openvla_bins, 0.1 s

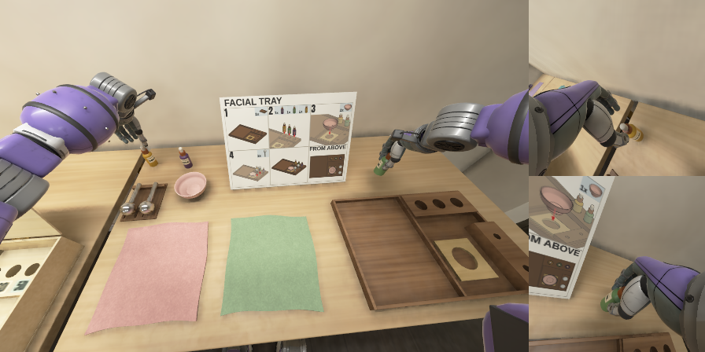R 371 -44 542, 0 64 77, 31 -73 61, 24, tips 15 27 124, 21 66 125, 4 67 126, -12 61 122. L -442 -128 620, 0 64 77, 85 40 -34, 48, tips 15 -15 124, 21 -78 125, 4 -79 126, -12 -79 122. Base. Head 3 51. Camera 520, 0 -63 -77

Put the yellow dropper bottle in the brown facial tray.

128 128 128 128 128 128 26 128 128 128 128 128 128 128 128 128 128 128 128 128 133 134 130 127 129 129 128 128 128 128 128 128 128 128 128 128 128 128 128 128 128 128 128
